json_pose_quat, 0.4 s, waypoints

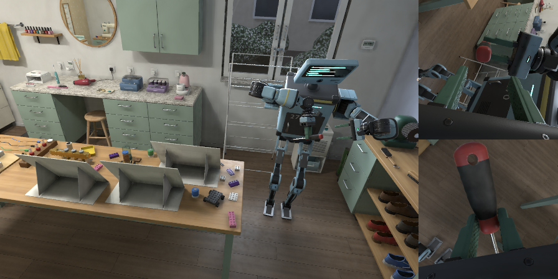R 437 -5 296, 48 21 -85, 77 -56 30, 26. L 499 131 385, -37 -78 -50, -51 -28 81, 56. Base. Camera 1873 -291 1057, -83 -20 -52, -25 97 3
{"right": {"position": [0.437, -0.005, 0.296], "rotation": [0.027, 0.842, 0.467, 0.269], "gripper": 0.026}, "left": {"position": [0.499, 0.131, 0.385], "rotation": [0.500, 0.798, -0.336, -0.025], "gripper": 0.056}, "base": [0.000, 0.000, 0.000]}

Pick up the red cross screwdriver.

{"right": {"gripper": 0.000}, "left": {"position": [0.499, 0.130, 0.386], "rotation": [0.498, 0.802, -0.330, -0.023]}, "base": [0.000, -0.040, 0.002]}
